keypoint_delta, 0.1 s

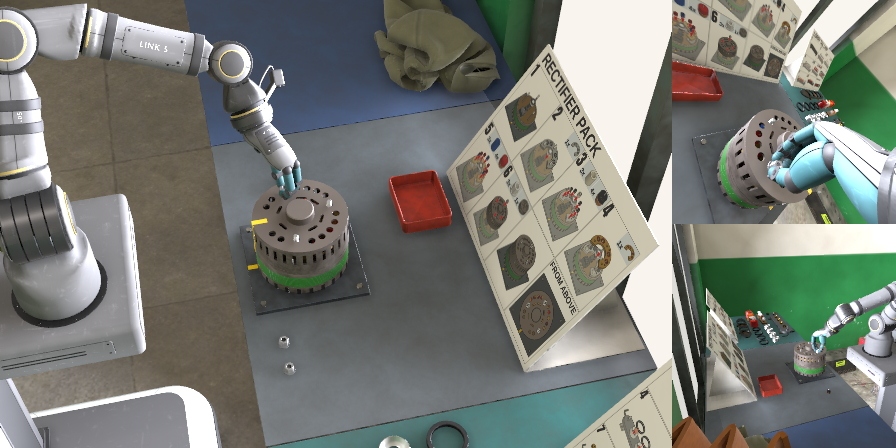R -105 1145 1049, 0 100 0, 60 0 -80, 5, tips 14 31 104, 20 49 104, 4 48 104. Base. Camera 1279, -2 76 65, 100 2 0

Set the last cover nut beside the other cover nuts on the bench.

R501500499499499491501499507t500517493i499493497m500496497
